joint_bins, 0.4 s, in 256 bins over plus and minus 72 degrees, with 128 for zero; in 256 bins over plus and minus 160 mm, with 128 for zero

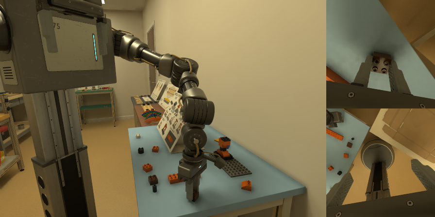R joints 142 21 -109 131 -58 37 -158, 363 -133 487, 0 0 -100, 0 -100 0, 110. L joints 69 6 -107 62 -63 -9 140, 535 98 20, 0 0 -100, -11 -99 0, 31. Torso joints 924. Camera 739 -378 439, -53 81 -23, 84 54 -3

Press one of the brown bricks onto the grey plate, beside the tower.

128 128 128 128 128 128 128 255 134 132 130 139 123 128 132 46 128
